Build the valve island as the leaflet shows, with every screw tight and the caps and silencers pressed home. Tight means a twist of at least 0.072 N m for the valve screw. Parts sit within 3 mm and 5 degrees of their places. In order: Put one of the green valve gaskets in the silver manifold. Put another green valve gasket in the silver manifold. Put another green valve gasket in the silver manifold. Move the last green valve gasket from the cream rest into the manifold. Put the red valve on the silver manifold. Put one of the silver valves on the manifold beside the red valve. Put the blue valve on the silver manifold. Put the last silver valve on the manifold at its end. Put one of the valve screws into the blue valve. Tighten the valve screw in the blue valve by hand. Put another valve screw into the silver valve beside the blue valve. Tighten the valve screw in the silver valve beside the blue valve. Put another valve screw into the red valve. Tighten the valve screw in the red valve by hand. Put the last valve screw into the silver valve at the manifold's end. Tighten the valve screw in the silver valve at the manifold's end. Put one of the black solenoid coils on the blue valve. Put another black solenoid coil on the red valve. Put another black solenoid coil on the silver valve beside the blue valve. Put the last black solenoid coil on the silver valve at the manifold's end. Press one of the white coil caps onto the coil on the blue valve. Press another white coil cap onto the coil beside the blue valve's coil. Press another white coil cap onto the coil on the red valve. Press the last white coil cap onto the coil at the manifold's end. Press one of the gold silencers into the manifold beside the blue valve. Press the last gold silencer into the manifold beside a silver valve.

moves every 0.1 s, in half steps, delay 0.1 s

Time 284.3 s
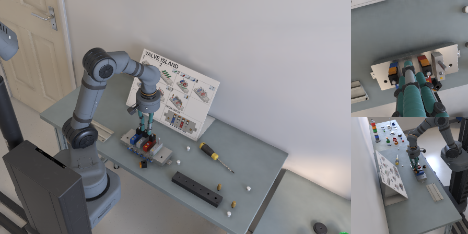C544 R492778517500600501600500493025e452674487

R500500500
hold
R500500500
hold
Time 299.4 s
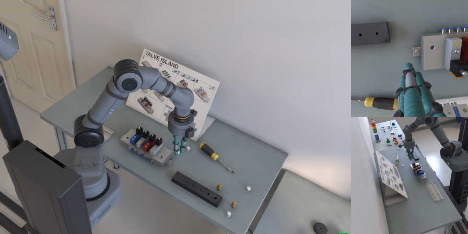C544 R523779494502600500402502481016e470677481

R413466555499448502500
R407478559499450502500
R407482559499450502500
R408482557499450502500
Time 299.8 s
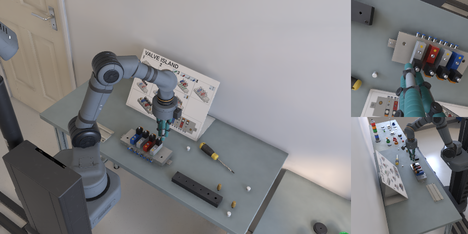C544 R507772505502600500413502450015e457673482

R410486556499452502500
R420502549499460502500
R436516541501470503500
R462524525501484503500
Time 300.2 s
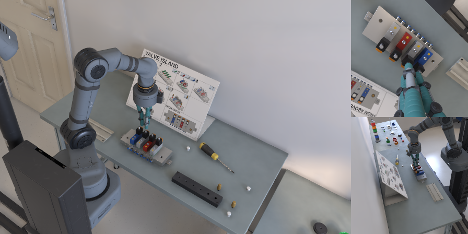C544 R488770517502600499436501424015e445672483

R485524509502494501500
R499516502
hold
hold
